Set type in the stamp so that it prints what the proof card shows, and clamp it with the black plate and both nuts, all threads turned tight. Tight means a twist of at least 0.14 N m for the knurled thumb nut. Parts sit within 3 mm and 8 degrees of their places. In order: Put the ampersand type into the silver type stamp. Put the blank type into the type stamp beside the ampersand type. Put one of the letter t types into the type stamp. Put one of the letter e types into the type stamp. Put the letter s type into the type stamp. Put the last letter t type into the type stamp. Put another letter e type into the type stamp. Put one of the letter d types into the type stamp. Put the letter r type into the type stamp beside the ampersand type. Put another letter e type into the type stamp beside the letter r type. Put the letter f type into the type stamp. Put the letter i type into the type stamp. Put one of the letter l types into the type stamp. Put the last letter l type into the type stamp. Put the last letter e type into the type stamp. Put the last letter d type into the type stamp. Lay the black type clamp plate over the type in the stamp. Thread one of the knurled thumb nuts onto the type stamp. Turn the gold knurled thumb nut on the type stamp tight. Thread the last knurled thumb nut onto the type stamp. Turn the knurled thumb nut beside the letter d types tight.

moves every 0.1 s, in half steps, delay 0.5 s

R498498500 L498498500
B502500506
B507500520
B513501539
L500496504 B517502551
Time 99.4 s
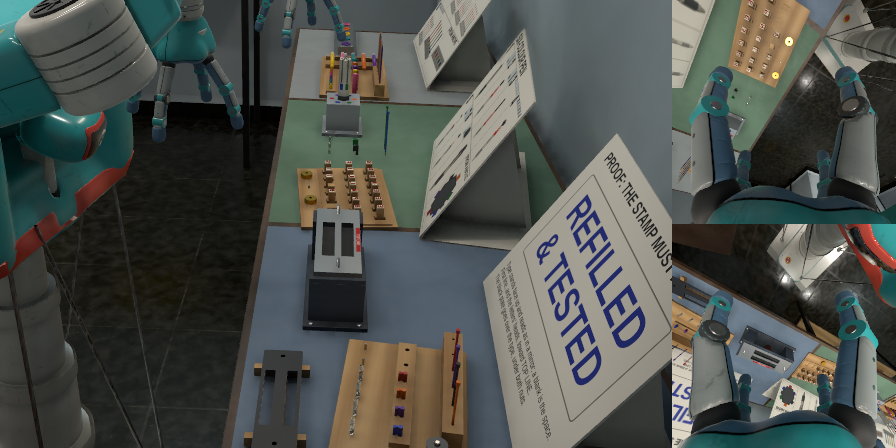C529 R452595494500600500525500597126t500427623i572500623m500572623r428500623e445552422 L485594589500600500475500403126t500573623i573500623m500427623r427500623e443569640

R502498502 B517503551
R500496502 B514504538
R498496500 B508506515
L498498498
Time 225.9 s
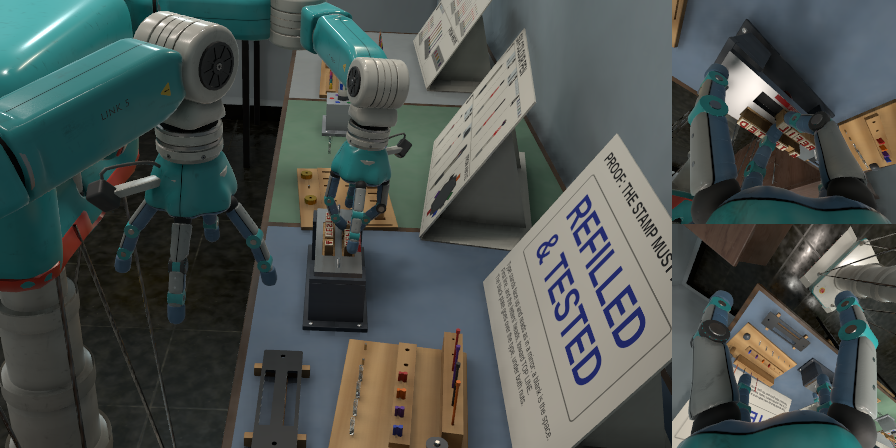C529 R467606417500600500508500600126t500427623i572500623m500572623r428500623e422566362 L509642507491599493600509500007t500510623i576500622m500489623r424500621e484584577

hold
L498496502500500502500t500496498m500507497
Lt500501500m500501500
L498496500500500502500t500502500m500499500
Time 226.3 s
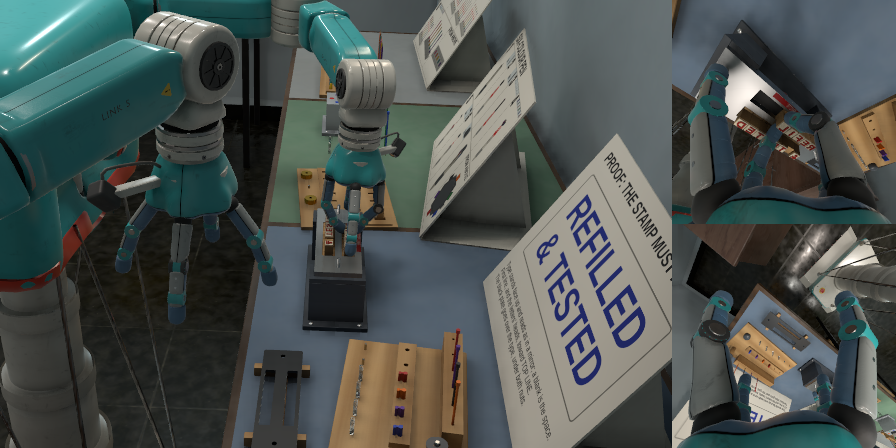C529 R467606417500600500508500600126t500427623i572500623m500572623r428500623e422566362 L508642507495600493600505500007t500510623i576500622m500489623r424500621e484583578

L500494500502500502500t500502500m500497500
L500494500502500502500
L498494500500500502500t500501500
L496490499t500501500i506500497r494500497
L498488500t500501500i512500493r487500493
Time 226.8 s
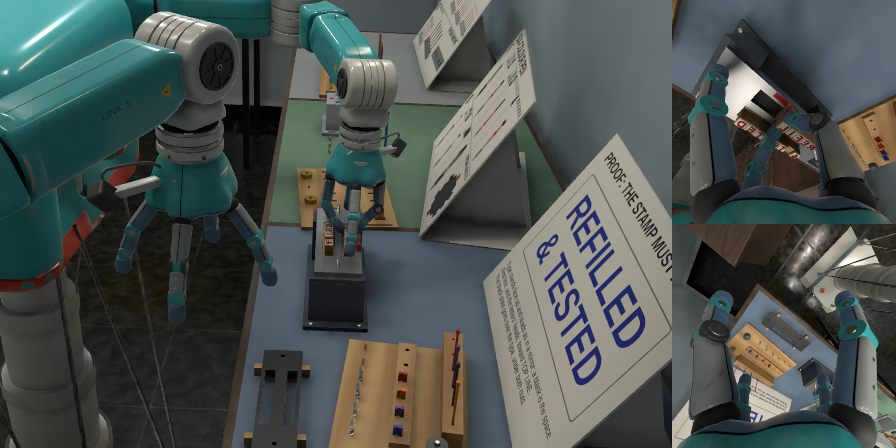C529 R467606417500600500508500600126t500427623i572500623m500572623r428500623e422566362 L508642507494600493600506500009t500511623i576500622m500489623r424500621e484584578

L498482500t500501500r486500492
L499478504500500498500t500501500i511500493r487500491
L500472520i510500492r491500493
L500470541r494500495
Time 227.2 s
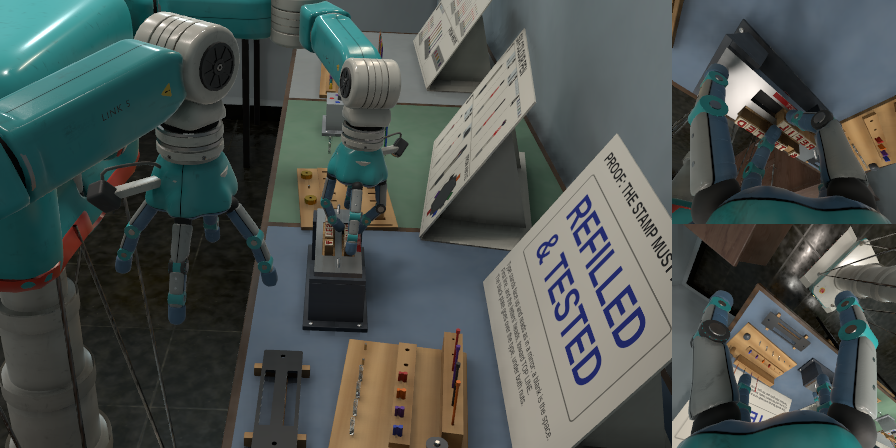C529 R467606417500600500508500600126t500427623i572500623m500572623r428500623e422566362 L508642507492599493600508500013t500513623i576500622m500486623r424500621e484583577

L500474565500498498500r496500497
L500482584502498498500i502500498
L503490594502498498500i504500496
L504494598502498498500
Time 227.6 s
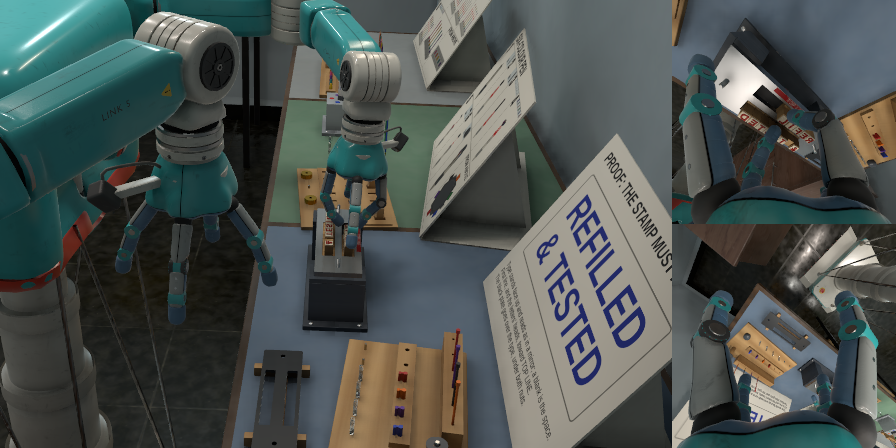C529 R467606417500600500508500600126t500427623i572500623m500572623r428500623e422566362 L508638507493600493600507500015t500514623i590500614m500486623r409500613e484581579

L506496599504496499500
L506496599504496499500
L505498601505496497500
L503498600
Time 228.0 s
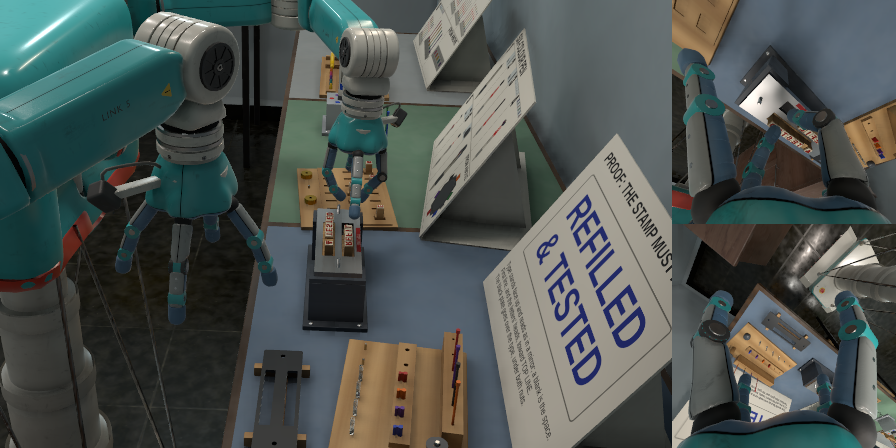C529 R467606417500600500508500600126t500427623i572500623m500572623r428500623e422566362 L509634523494600494600506501015t500514623i592500613m500486623r404500608e481578594

L501502600503498496500
L501508600503496496500
L500522596505496497500
L502540584
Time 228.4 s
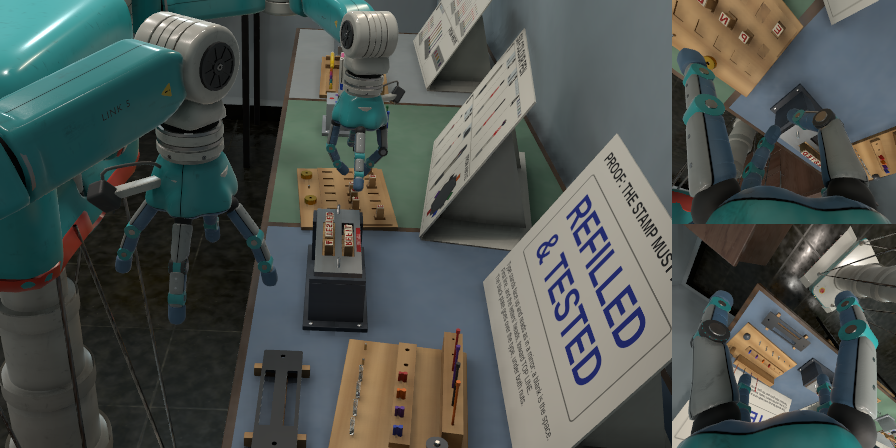C529 R467606417500600500508500600126t500427623i572500623m500572623r428500623e422566362 L510634544496600496600504504015t500514623i592500612m500486623r404500609e474577611

L503562562502498498500
L501576537e489526514
L499566516e497522504
L497546504
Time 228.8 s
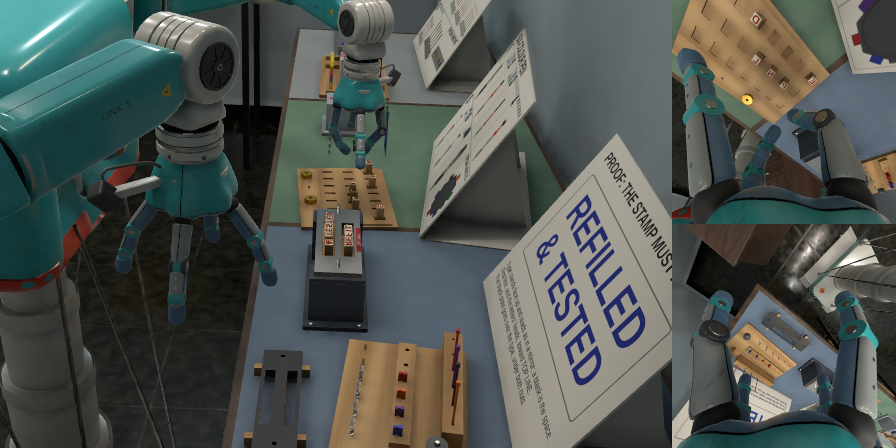C529 R467606417500600500508500600126t500427623i572500623m500572623r428500623e422566362 L511635564498600498600502506015t500514623i592500612m500486623r404500609e467577622

L498522500
L498506498
hold
hold
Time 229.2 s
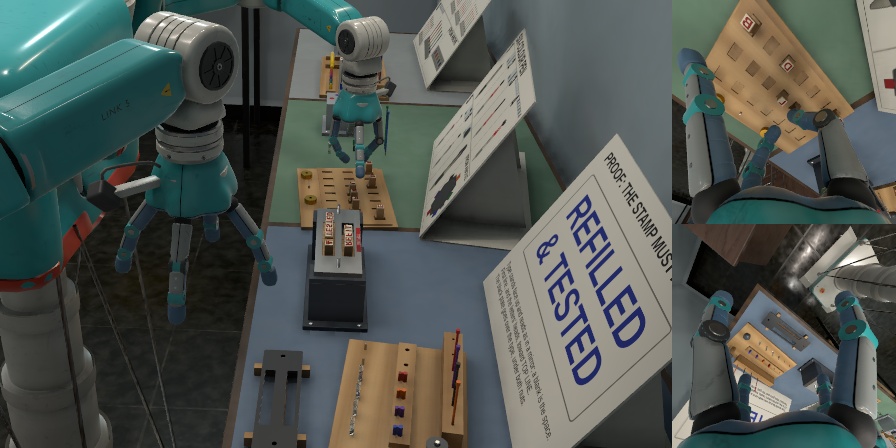C529 R467606417500600500508500600126t500427623i572500623m500572623r428500623e422566362 L512651578499600500600501508015t500514623i592500612m500486623r404500609e461582628

L498506500t500502500m500498500
L498516500
L498518500
L498510500500498498500
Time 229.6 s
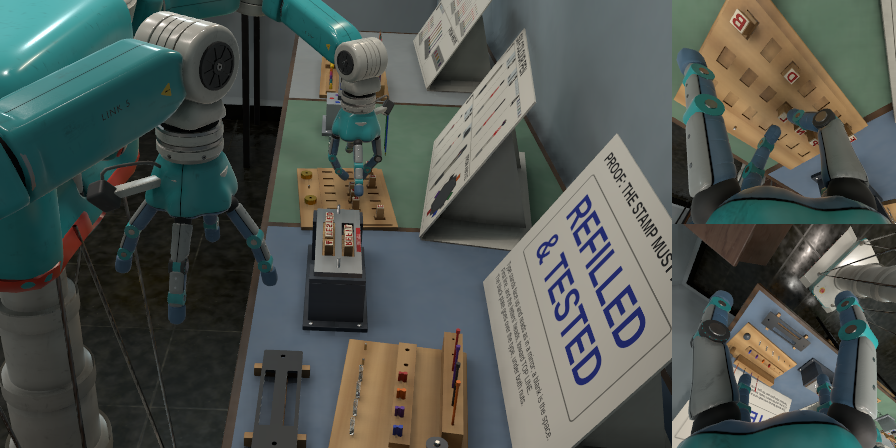C529 R467606417500600500508500600126t500427623i572500623m500572623r428500623e422566362 L512656578500600500600500507015t500514623i592500612m500486623r404500609e462584628

L498504500
L498498500500500500500
hold
L500496500
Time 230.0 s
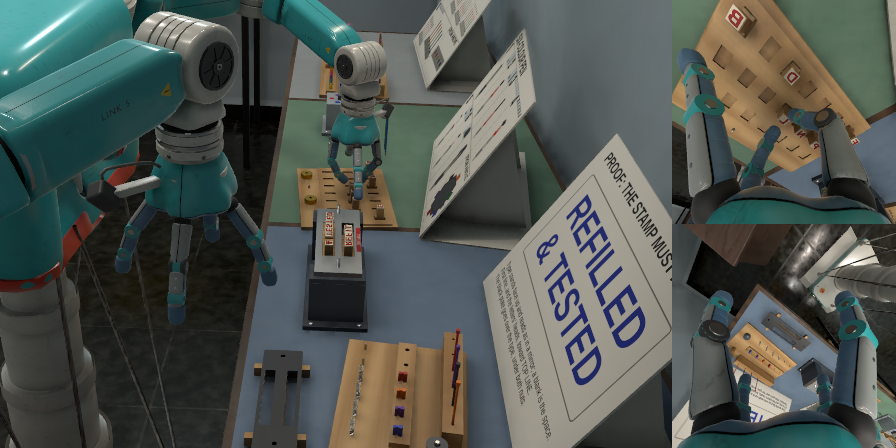C529 R467606417500600500508500600126t500427623i572500623m500572623r428500623e422566362 L511658578500600500600500507017t500516623i592500612m500485623r404500609e462585627

Lt500496500m500505500
Lt500495500
Lt500495500m500506500
Lt500495500m500506500
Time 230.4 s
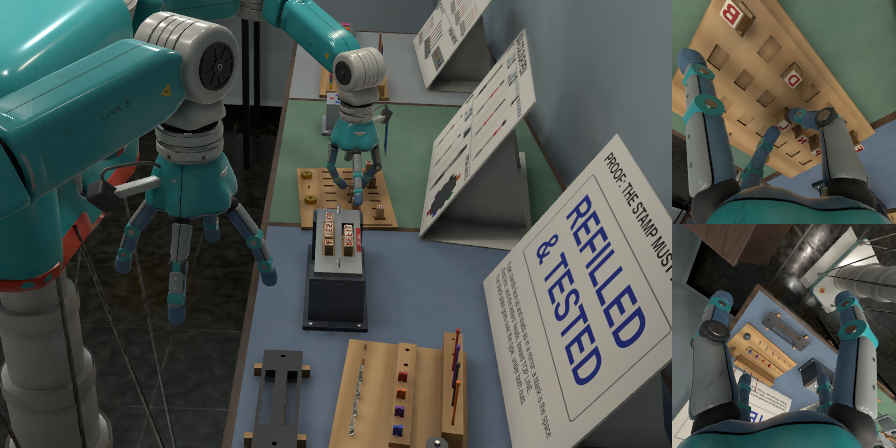C529 R467606417500600500508500600126t500427623i572500623m500572623r428500623e422566362 L511660578500600500600500508019t500516623i592500612m500484623r404500609e462586627

Lm500504500
Lt500497498i504500497m500506497
Lt500494496i502500499m500511493r502500502
Lt500491494i498500502m500515490r506500505
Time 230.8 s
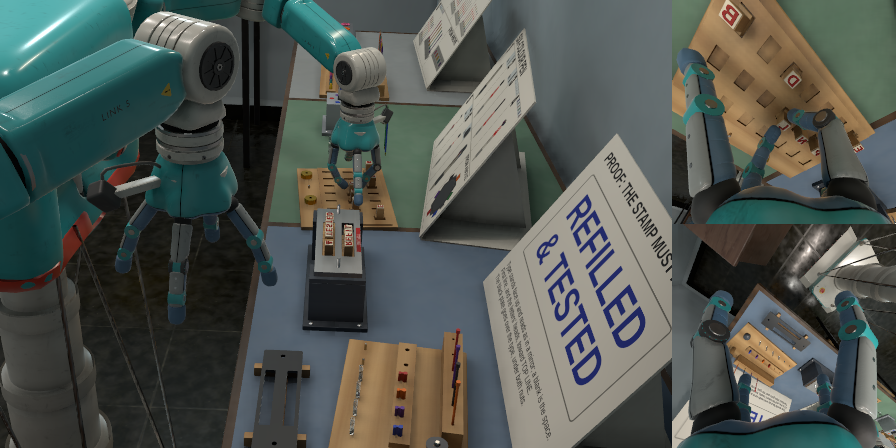C529 R467606417500600500508500600126t500427623i572500623m500572623r428500623e422566362 L511660578500600500600500508013t500513623i592500612m500487624r404500609e462586627

Li494500505m500513492r506500505
Lt500490495i494500505m500513493r506500505
L500494498i494500504r505500504
L500492498r505500504
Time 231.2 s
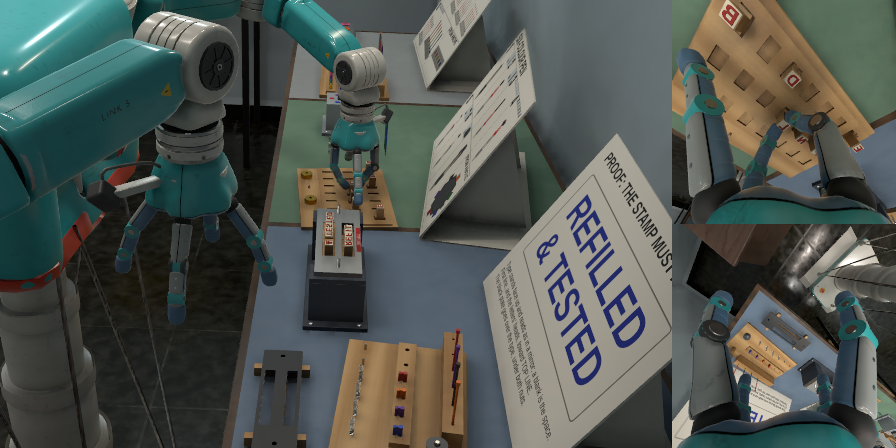C529 R467606417500600500508500600126t500427623i572500623m500572623r428500623e422566362 L511660578500600500600500508009t500511624i593500611m500489624r404500609e462586627

L498488500
L498476502i496500503r503500502
L498458500i495500503
L498434498500500502500
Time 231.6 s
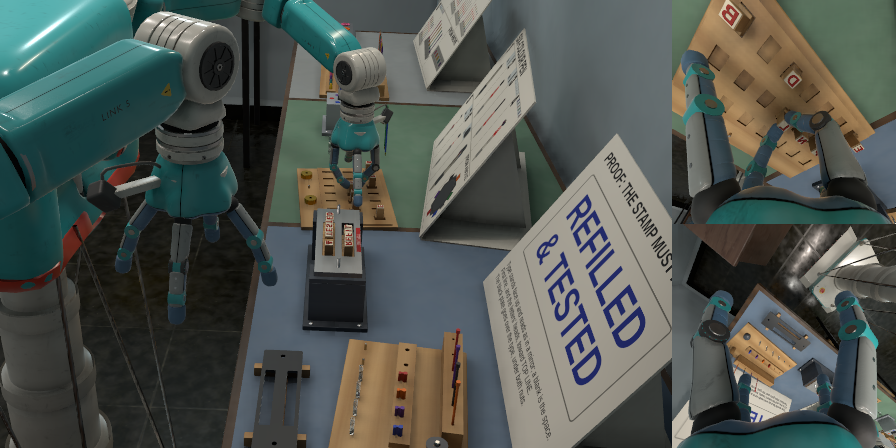C529 R467606417500600500508500600126t500427623i572500623m500572623r428500623e422566362 L511660578500600500600500508007t500511623i589500614m500490623r409500613e462586627

L497414495499502504500i499500500r501500501
L497408473497502507500i499500500
L496418448496502509500i498500501
L498438424496504509500i496500502
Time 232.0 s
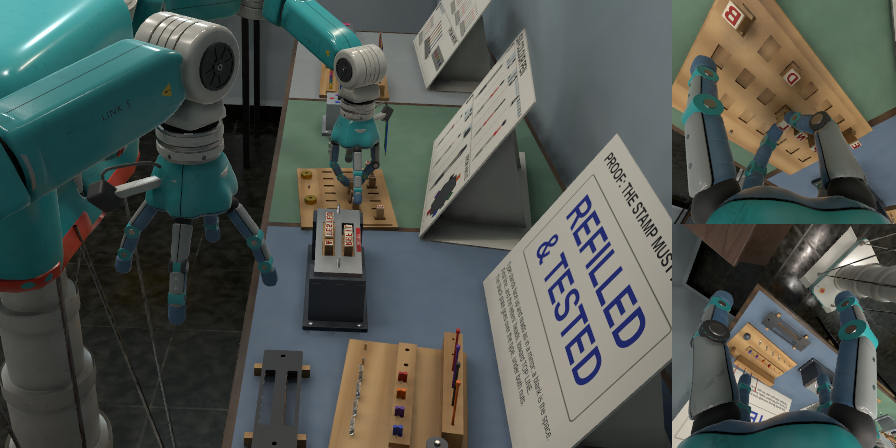C529 R467606417500600500508500600126t500427623i572500623m500572623r428500623e422566362 L511657578500600500600500508007t500510623i585500617m500490623r414500617e462585627

L497460408498504512500
L497476400496504511500
L495486399496504511500
L495494399496504511500e543504425
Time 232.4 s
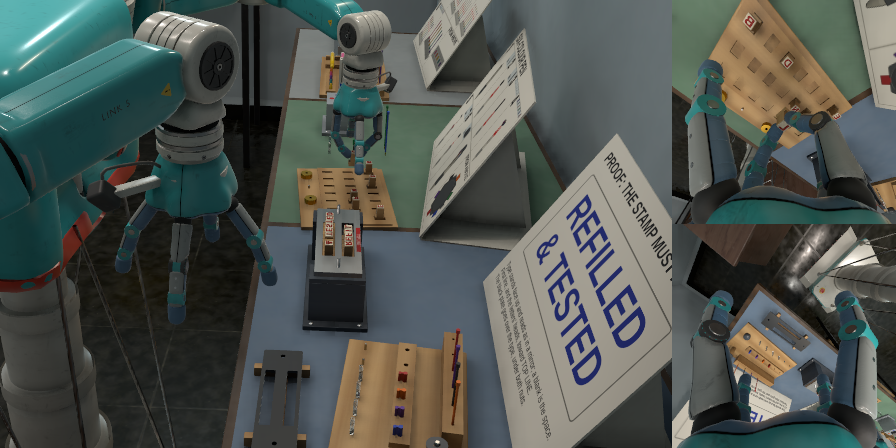C529 R467606417500600500508500600126t500427623i572500623m500572623r428500623e422566362 L511639574496600498600504507007t500510623i581500620m500490623r416500618e463577625

L495496399496502509500i498500501r499500499e540502420
L495498395494502509500
L495502395494504509500
L497508400497504507500
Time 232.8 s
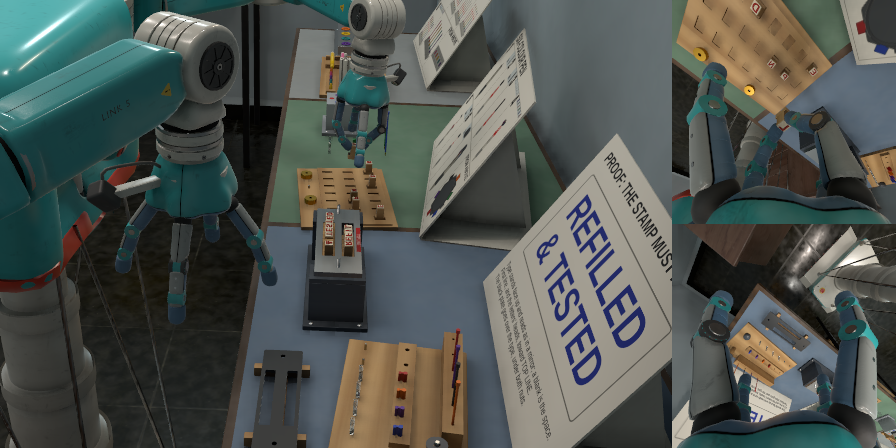C529 R467606417500600500508500600126t500427623i572500623m500572623r428500623e422566362 L511632556489599496599511504007t500510623i578500621m500490623r417500619e471577615

L495514407497502506500
L497520432497500504500
L497524461
L497516483
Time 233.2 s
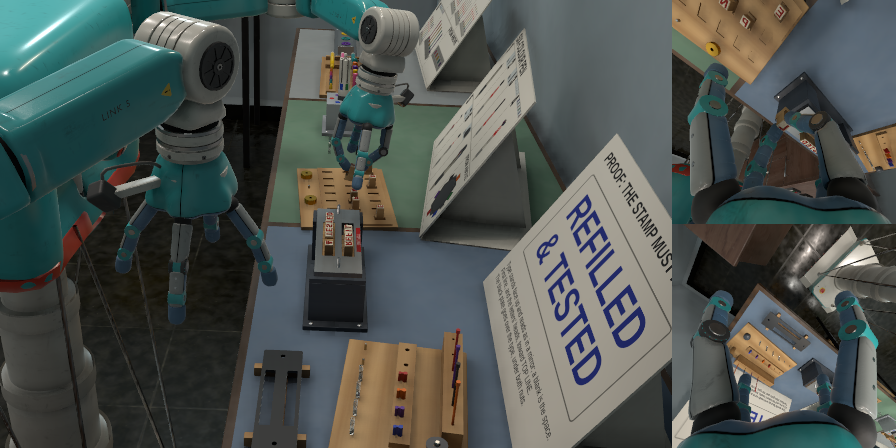C529 R467606417500600500508500600126t500427623i572500623m500572623r428500623e422566362 L510632531480598493598520501007t500510623i576500622m500490623r419500620e482579593

hold
hold
L500496500
hold
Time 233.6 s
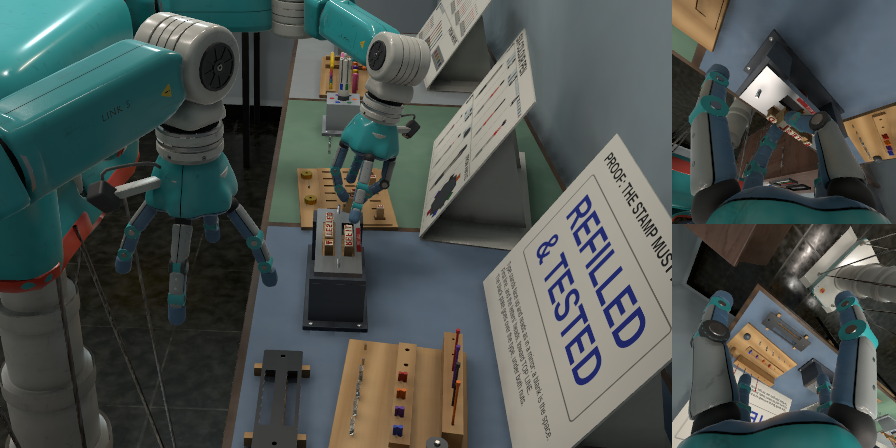C529 R467606417500600500508500600126t500427623i572500623m500572623r428500623e422566362 L509636514476597492597524499007t500510623i576500622m500490623r420500620e484582579

L498496500
hold
L497502495500496500500
L496510491502492500500
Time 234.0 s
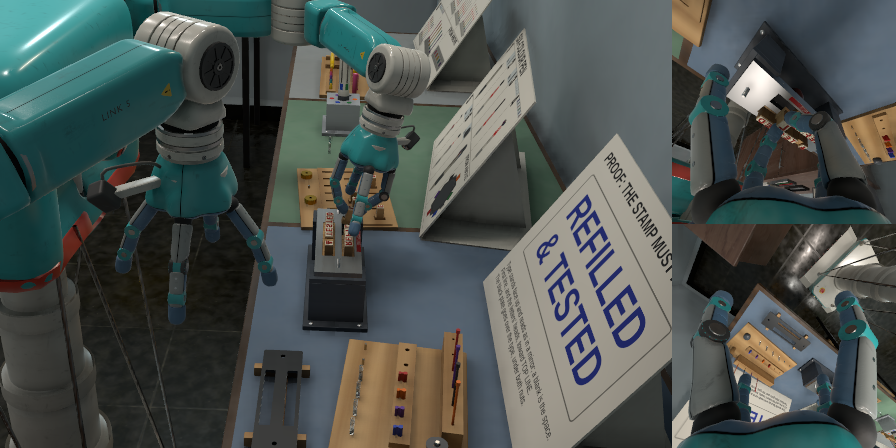C529 R467606417500600500508500600126t500427623i572500623m500572623r428500623e422566362 L509638512476597491597524499007t500510623i576500622m500490623r420500620e484583579

L495512493
L497506495
L502502498500500498500
L504500499501500494500
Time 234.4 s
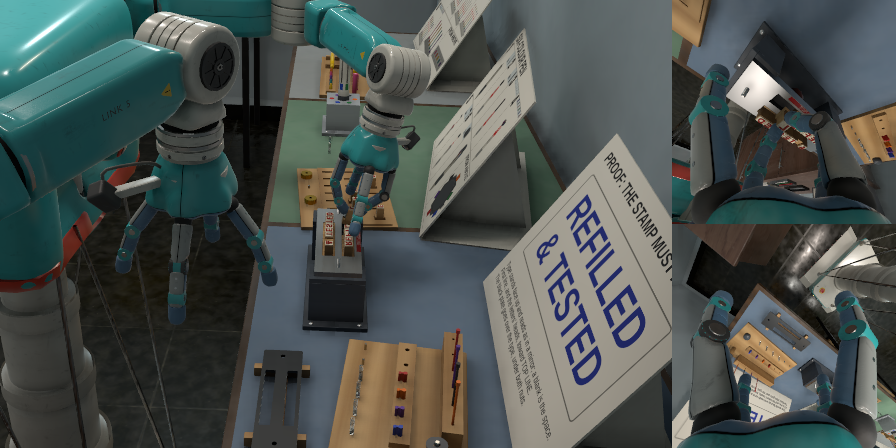C529 R467606417500600500508500600126t500427623i572500623m500572623r428500623e422566362 L509638512476597491597524500007t500510623i576500622m500490623r420500620e484583579

L500500498500500488500
L494500497499500482500
L491500496500498478500
L491500496500498480500
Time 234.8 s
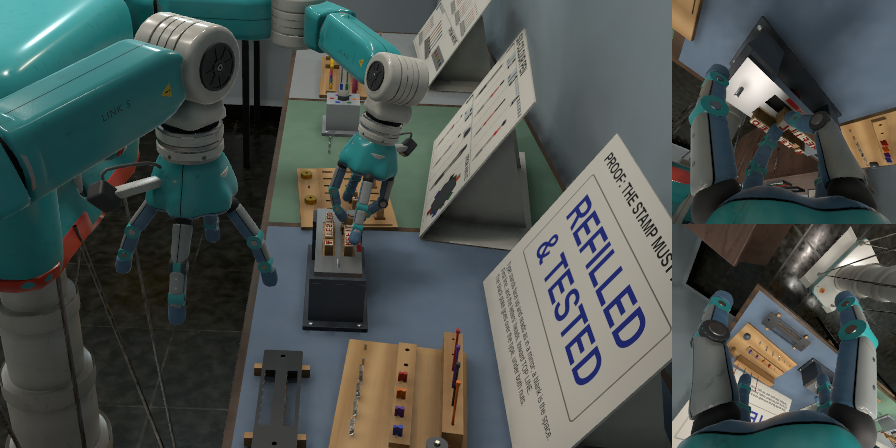C529 R467606417500600500508500600126t500427623i572500623m500572623r428500623e422566362 L509640511476597491597524503007t500510623i576500622m500490623r420500620e484584577

L493500495498500487500
L493498497499500494500
L494498497
hold
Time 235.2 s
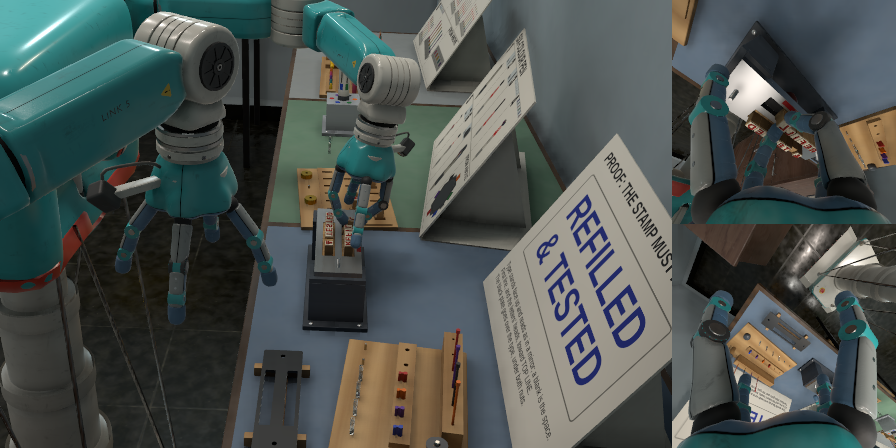C529 R467606417500600500508500600126t500427623i572500623m500572623r428500623e422566362 L509641510484598492599516503007t500510623i576500622m500490623r420500620e484583579

hold
hold
hold
L498496500t500495498m500507497r498500499
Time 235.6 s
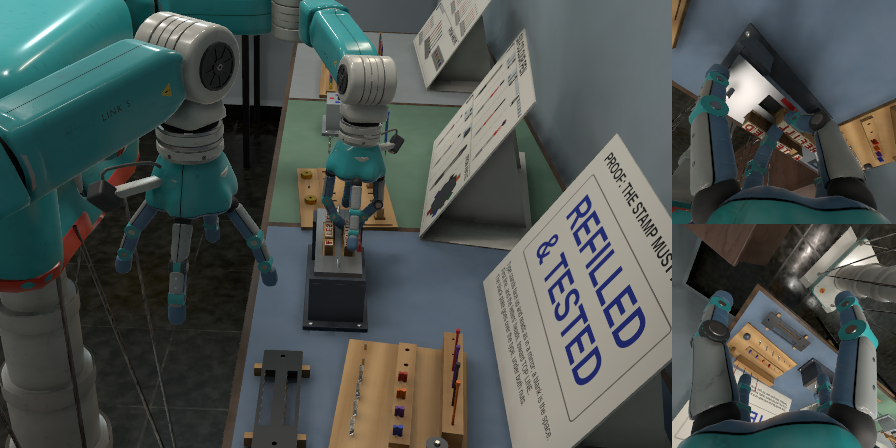C529 R467606417500600500508500600126t500427623i572500623m500572623r428500623e422566362 L508642509495599491600505504007t500510623i576500622m500490623r420500620e484582581

L500496500500500502500t500499500m500501500r499500500
Lt500502500m500499500
L500496500500500502500t500503499m500497499
L500496500500500502500t500503499
L500494502502500502500i501500499
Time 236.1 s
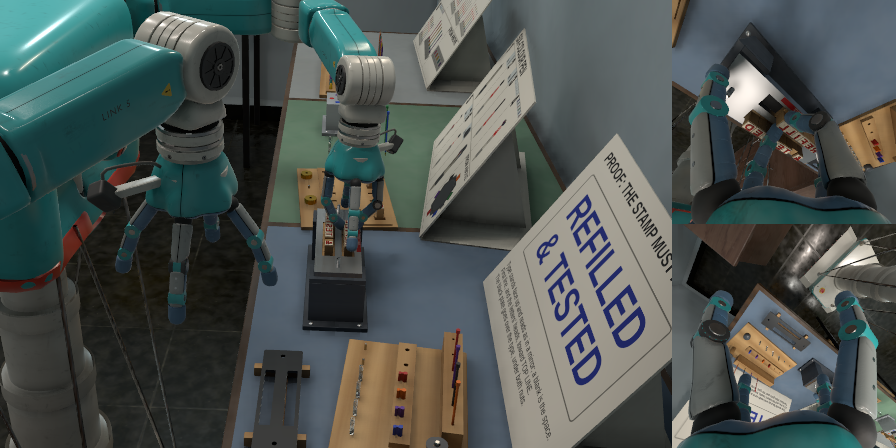C529 R467606417500600500508500600126t500427623i572500623m500572623r428500623e422566362 L508642509495599491600506504007t500510623i576500622m500490623r420500620e484582581

L498490502i509500495m500498500r493500496
L498486502i512500493r489500492
L498482502i512500493
L500478502498500498500i511500492r490500493
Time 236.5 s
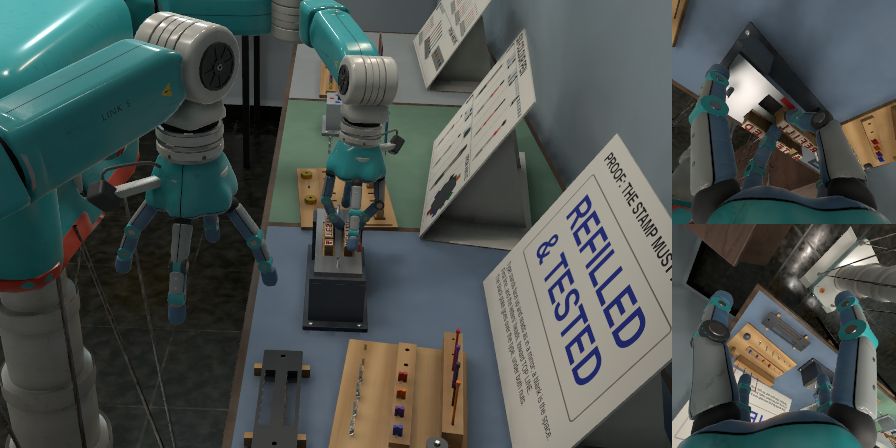C529 R467606417500600500508500600126t500427623i572500623m500572623r428500623e422566362 L508642509493599491600507504012t500513623i576500622m500488623r419500620e484582581

L505472515i509500493
L511468537i507500494r495500496
L521472563502498498500
L527482584505498497500
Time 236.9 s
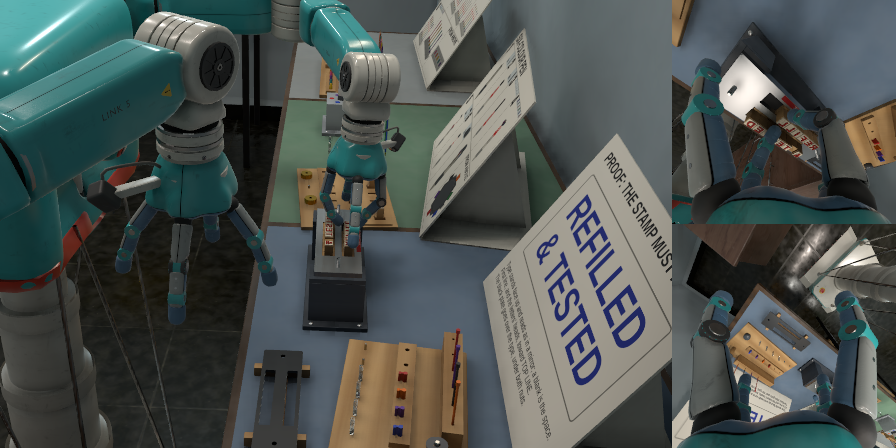C529 R467606417500600500508500600126t500427623i572500623m500572623r428500623e422566362 L508640509492599492600508504015t500514623i584500618m500486623r413500616e484582580

L529492595505498497500
L529500595505498497500
L529504595507498497500
L529510595507498495500
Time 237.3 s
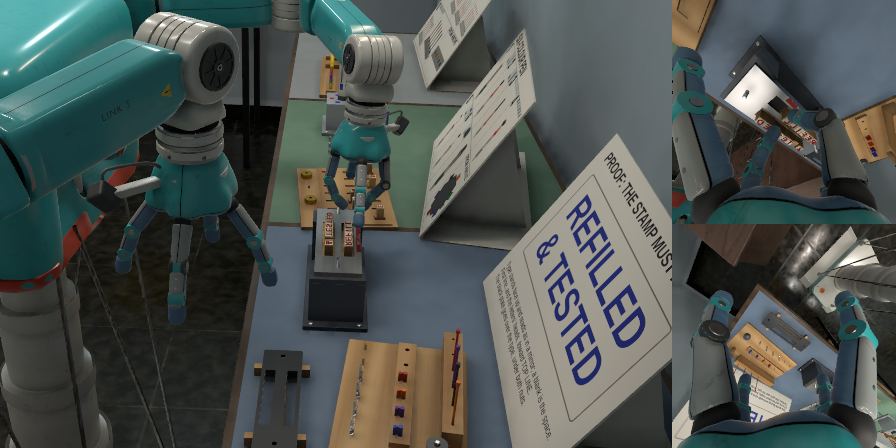C529 R467606417500600500508500600126t500427623i572500623m500572623r428500623e422566362 L510635515493599491600507504016t500514623i594500610m500486623r405500610e484579584

L526524590505498495500
L521542581505498497500
L516560556505498497500
L508572532505498497500
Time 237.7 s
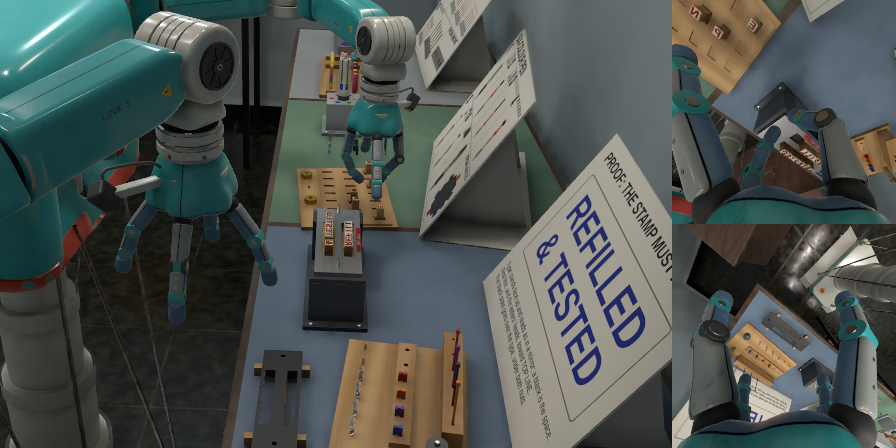C529 R467606417500600500508500600126t500427623i572500623m500572623r428500623e422566362 L517634535496600495600504506016t500514623i595500609m500486623r404500609e480577597

L502564513
L500548502
L498524500
hold
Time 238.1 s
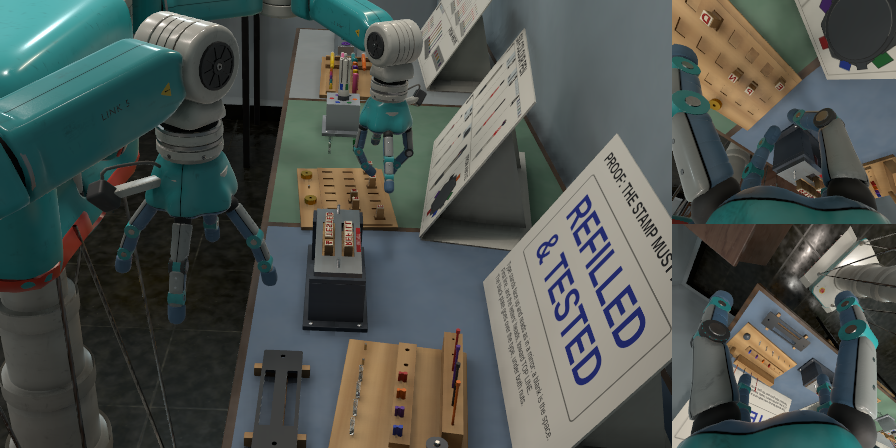C529 R467606417500600500508500600126t500427623i572500623m500572623r428500623e422566362 L522642554499600499600501507016t500514623i595500609m500486623r404500609e476579608

hold
L498506498t500502500m500498500
L500516498
L500516500m500499500
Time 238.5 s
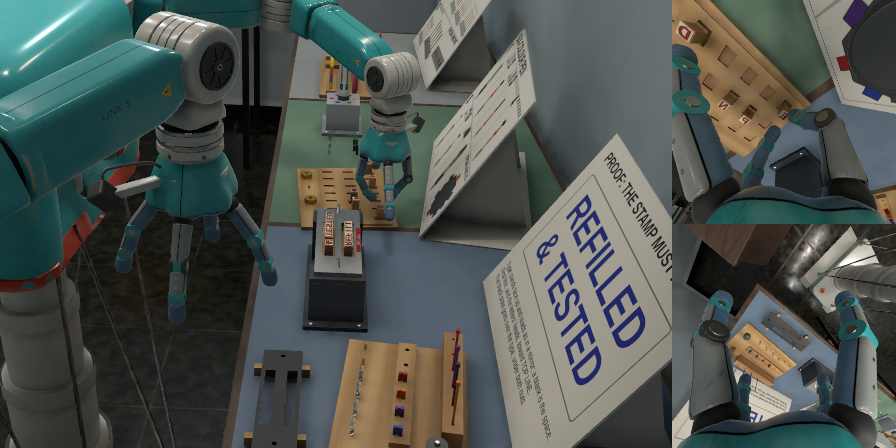C529 R467606417500600500508500600126t500427623i572500623m500572623r428500623e422566362 L523656556499600500600500508016t500514623i595500609m500485623r404500609e475587609

L498510502
hold
L498498500
hold
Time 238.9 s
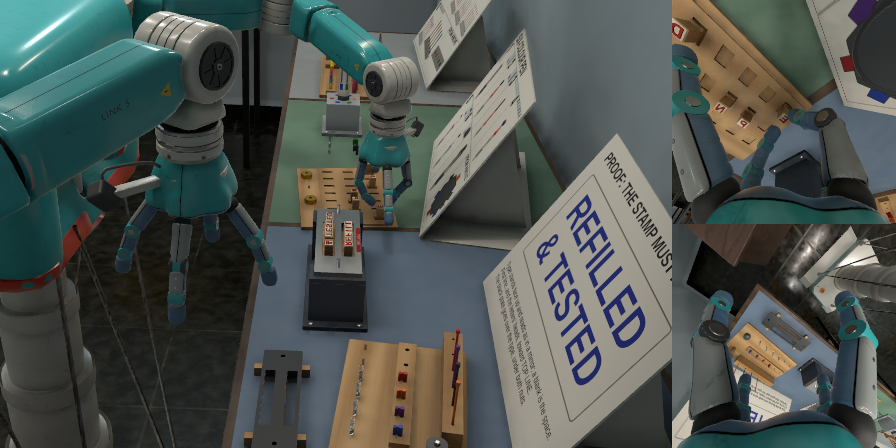C529 R467606417500600500508500600126t500427623i572500623m500572623r428500623e422566362 L523658556500600500600500508018t500516623i595500609m500484623r404500609e476588608

hold
L498496500t500497500i501500500m500504500
Lt500496500m500505500
L498498500
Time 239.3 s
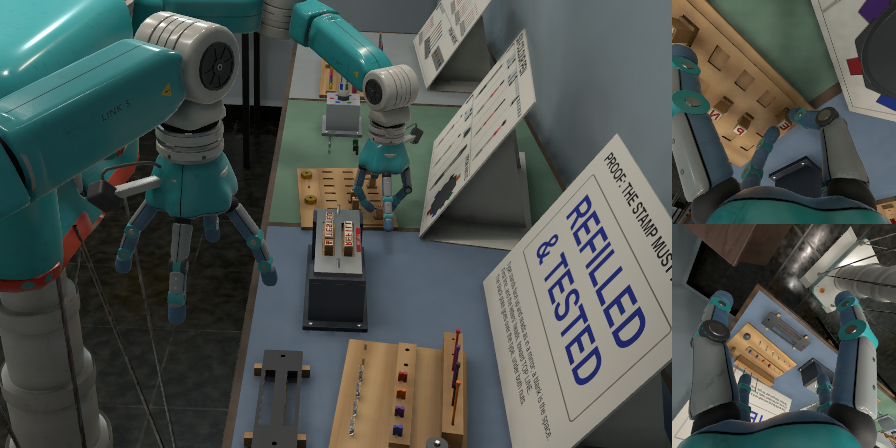C529 R467606417500600500508500600126t500427623i572500623m500572623r428500623e422566362 L523660556500600500600500508019t500516623i595500609m500484623r404500609e476589608

Lt500496500m500505500
Lt500496500m500505500
Lt500499500m500502499
Lt500498498m500506496
Lt500494496i497500503m500511493r503500502
Lt500491495i494500505m500513492r506500505
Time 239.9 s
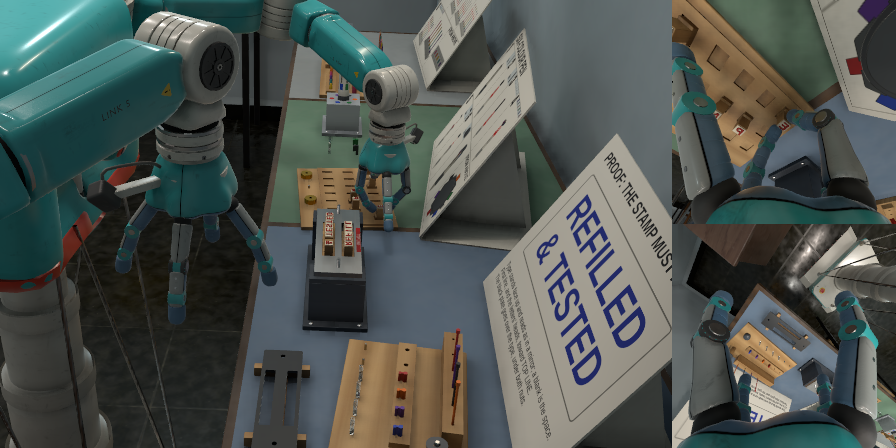C529 R467606417500600500508500600126t500427623i572500623m500572623r428500623e422566362 L523660556500600500600500508012t500513623i597500608m500488623r404500609e476589608

L498494500i494500505m500511494
Li494500504r505500504
L498492500i495500504r505500504
L500488500i494500504r506500504
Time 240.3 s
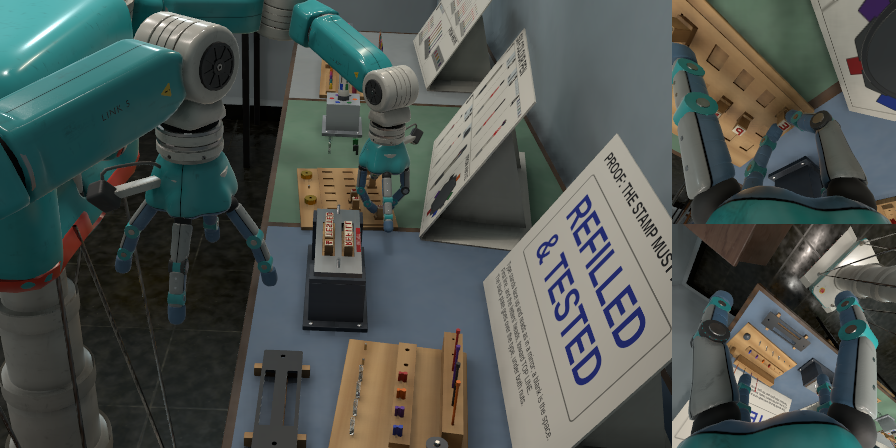C529 R467606417500600500508500600126t500427623i572500623m500572623r428500623e422566362 L523660556500600500600500508009t500512623i596500609m500489623r404500609e476589608

L500474500
L498456498i495500503r505500503
L498430498498502502500i495500503r505500503
L497410493495502507500i495500503r505500503
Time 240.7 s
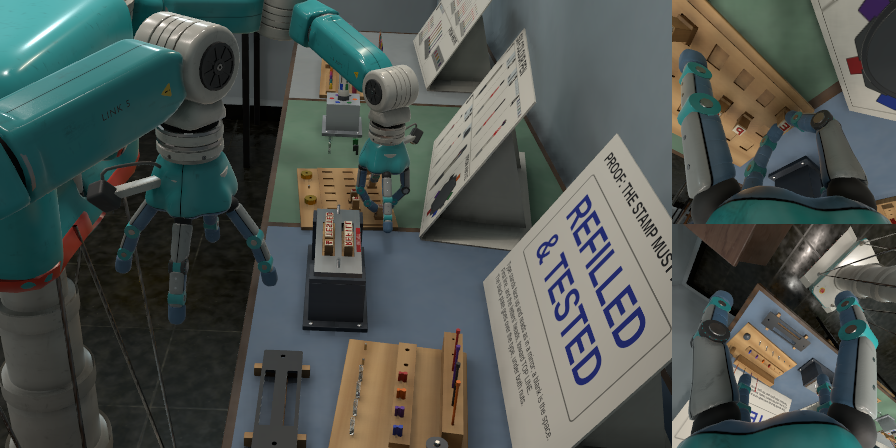C529 R467606417500600500508500600126t500427623i572500623m500572623r428500623e422566362 L523660556500600500600500508007t500511622i589500614m500491622r410500614e476589608

L488408477492502511500
L480416454491504515500
Re500500500 L473440430491506515500e517476463
L466464412491506515500
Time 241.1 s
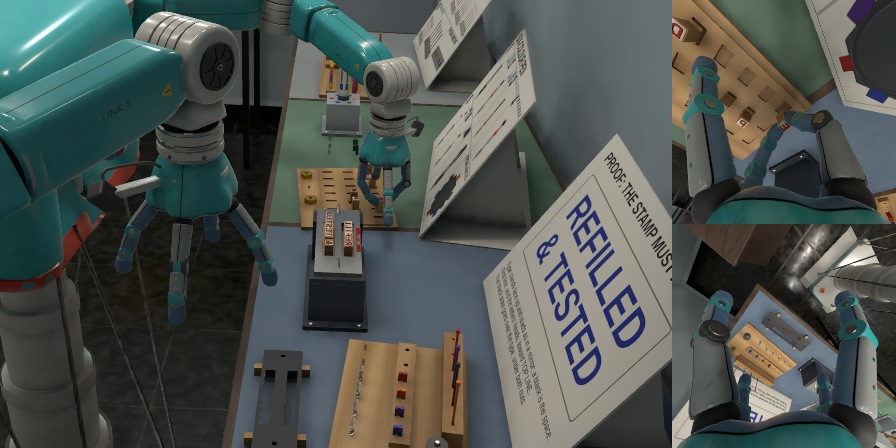C529 R467606417500600500508500600126t500427623i572500623m500572623r428500623e422566362 L523653556500600500600500508007t500511622i584500618m500491622r416500618e475584609

L461482403489504514500
L463494405489504514500
L464502410489504514500
L467510416492504511500
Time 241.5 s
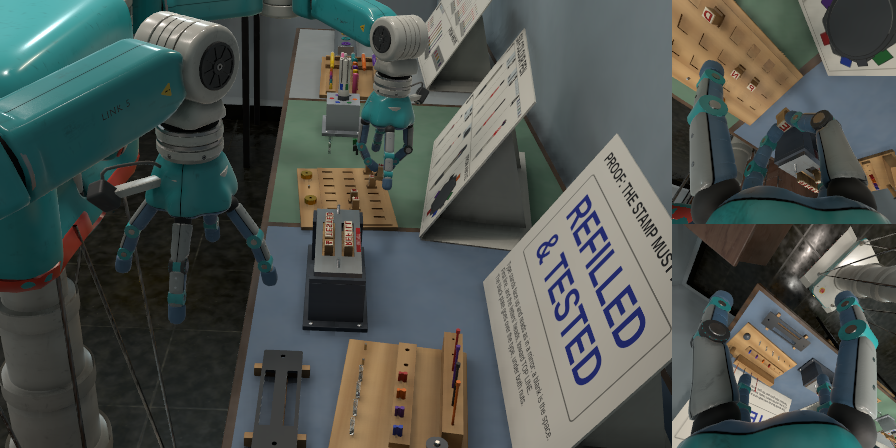C529 R467606417500600500508500600126t500427623i572500623m500572623r428500623e422566362 L521637551493600495600508506007t500511622i580500620m500491622r420500620e476579607

L475520438495502505500
L485524463
L493516484
L497504495
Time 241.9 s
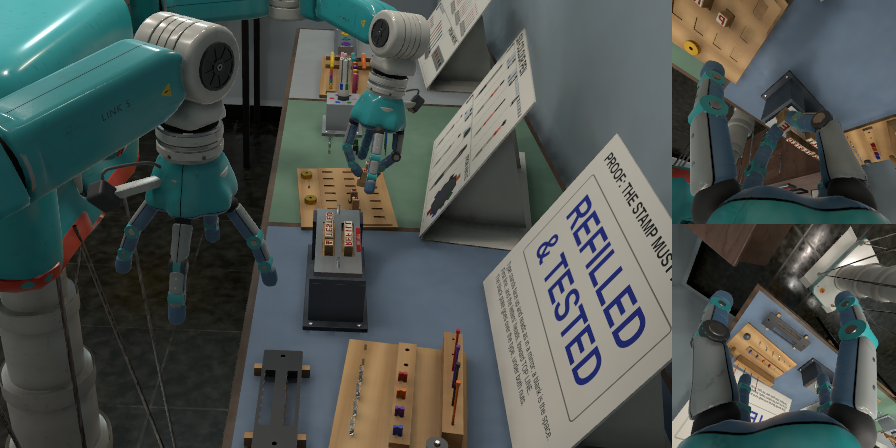C529 R467606417500600500508500600126t500427623i572500623m500572623r428500623e422566362 L513632530482598488598519501007t500511622i580500620m500491622r420500620e481579596

hold
hold
L501504496502496502500
L504512491502492502500
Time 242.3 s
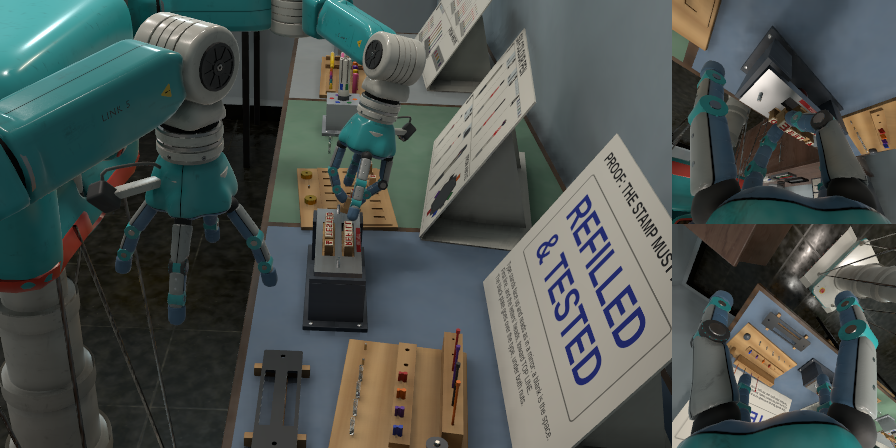C529 R467606417500600500508500600126t500427623i572500623m500572623r428500623e422566362 L508636516476596484597524498007t500511622i580500620m500491622r420500620e483582587

L501512492502494500500
L501506496
L505500497500500498500
L507500497499500494500
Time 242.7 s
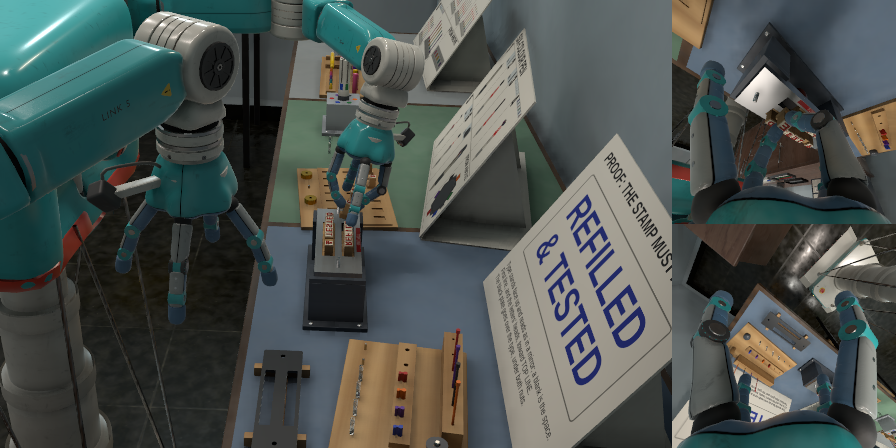C529 R467606417500600500508500600126t500427623i572500623m500572623r428500623e422566362 L508638515476596484597524500007t500511622i580500620m500491622r420500620e483583586

L502500498498498487500
L496500499499498482500
L493500497500498480500
L493502495502498480500
